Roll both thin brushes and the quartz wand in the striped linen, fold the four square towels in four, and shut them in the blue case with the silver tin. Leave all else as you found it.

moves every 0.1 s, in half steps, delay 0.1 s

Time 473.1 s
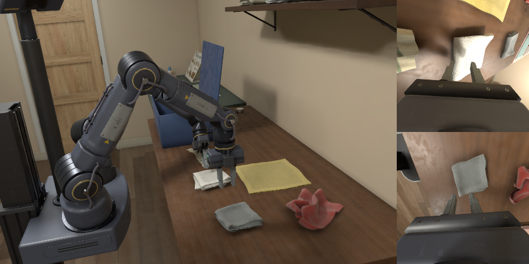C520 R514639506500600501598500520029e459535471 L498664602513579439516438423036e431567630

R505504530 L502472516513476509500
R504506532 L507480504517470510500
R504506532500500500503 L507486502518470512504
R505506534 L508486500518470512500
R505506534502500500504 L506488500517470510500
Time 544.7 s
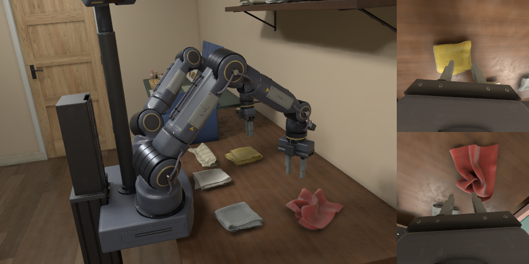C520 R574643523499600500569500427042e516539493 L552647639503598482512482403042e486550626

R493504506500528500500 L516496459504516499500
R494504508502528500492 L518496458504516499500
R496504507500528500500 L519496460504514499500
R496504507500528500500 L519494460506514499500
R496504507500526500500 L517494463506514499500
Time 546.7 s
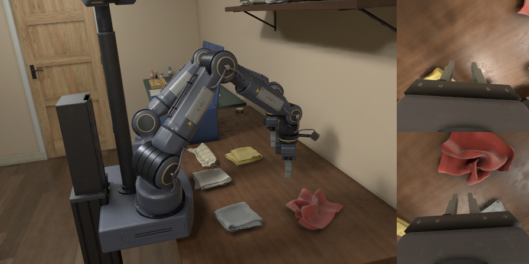C520 R570647532500600500474500403024e511541509 L573644598500600498458498409041e502551605

R497502503500514500500 L509498477504508499500
R496500501500510500500 L506498484502506500500
R498500500500506500500 L502498491500504500500
hold
hold
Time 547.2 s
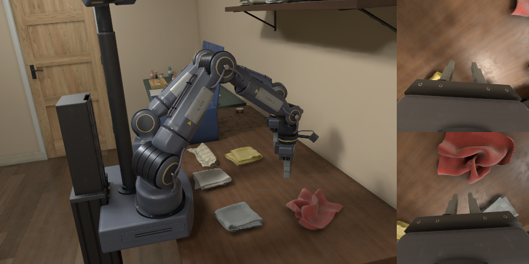C520 R570648533500600500464500407024e511542511 L575644594500600500453500412041e504551602

R498498499
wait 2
B501499495
B503496482
L500498498 B506492464
B508488449
B509485441
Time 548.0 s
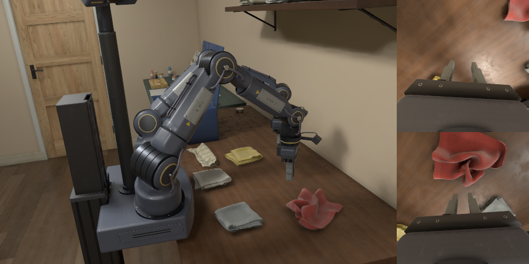C520 R571648525500600499459499409024e512542506 L579644586500600499449499414041e509551597

B509485440
B508487445
B506491460
B503495479
hold
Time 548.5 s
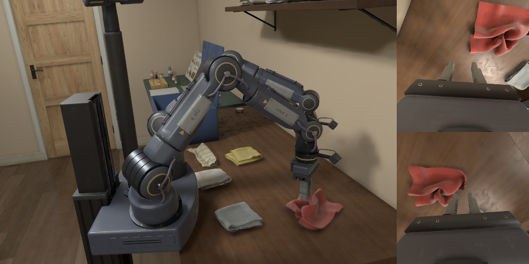C520 R574648492500600500442500418024e512542485 L594644550500600500433500426041e527551576

hold
hold
hold
hold
hold
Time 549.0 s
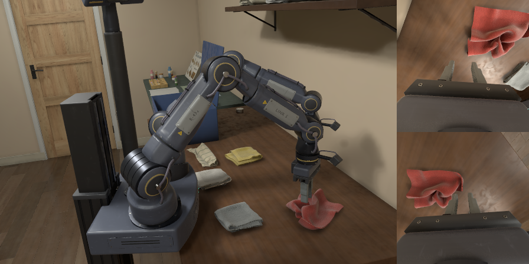C520 R574648491500600500442500419024e511542484 L594644549500600500432500427041e528551574

R498506499
R496512499
R496522499500502500500
R494530500
R494538500500504500500
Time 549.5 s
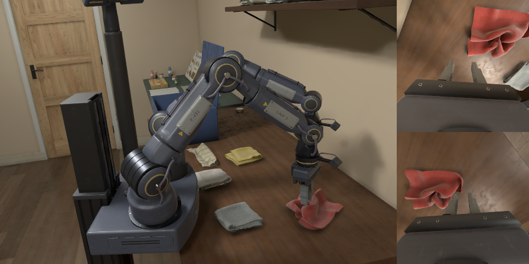C520 R574651491500600500441500419024e513543485 L594644549500600500432500427041e528551574

R494542500
R492546500502502500500
R492548500502502500500
R496548499
R498548500
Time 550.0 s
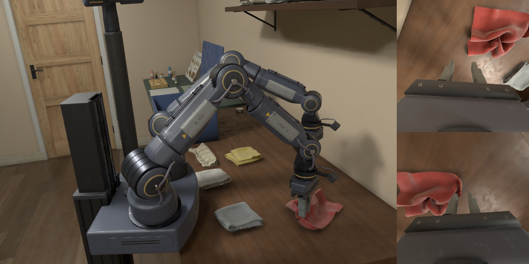C520 R572662491500600500439500421024e517548486 L594644549500600500432500427041e528551574

R498540500
R498532500
R498524500
R498516499
R500508498
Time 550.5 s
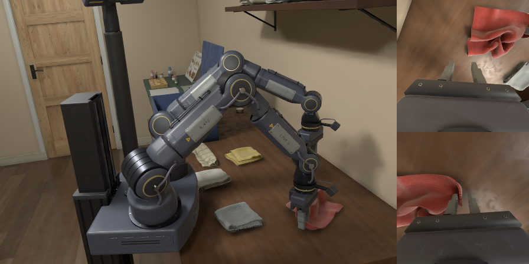C520 R572673491500600500439500421024e522554487 L594644549500600500432500427041e528551574

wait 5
R498498499
hold
R498498499
hold
hold
R498498499500500500492
hold
hold
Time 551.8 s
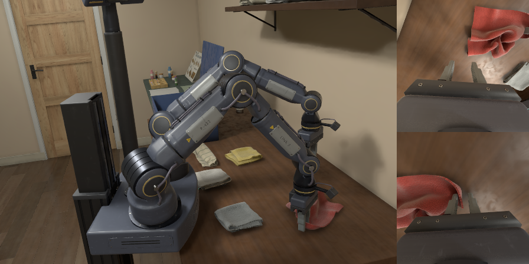C520 R572674491500600500439500421024e522555487 L594644549500600500432500427041e528551574

hold
hold
hold
R498500500500500498493
hold
R498498499500500500497
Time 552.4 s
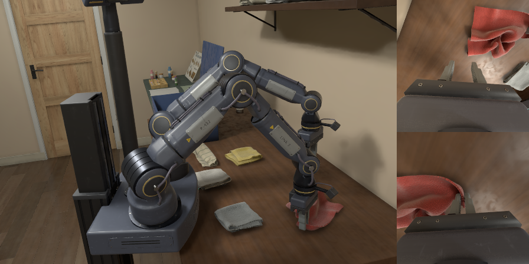C520 R572674491500600500439500421008e522555487 L594644549500600500432500427041e528551574

hold
R500498498500500500497
hold
hold
hold
hold
